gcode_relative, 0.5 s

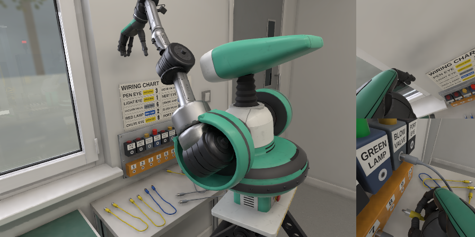R 497 -387 102, 48 4 -88, -15 -98 -12, 0, tips 18 38 105, 18 60 107, 6 45 63, -10 43 56, -22 42 51. L 515 -20 690, 3 0 -100, -100 0 -3, 96, tips 15 12 123, 21 -106 124, 4 -106 125, -13 -107 122, -28 -104 102. Base. Camera -227 649 666, 60 -75 -27, -79 -61 -5

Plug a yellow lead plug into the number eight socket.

T1 G91 G1 X11.7 Y-4.9 Z-16.0 A0.0 B-1.1 C0.0 S0.0
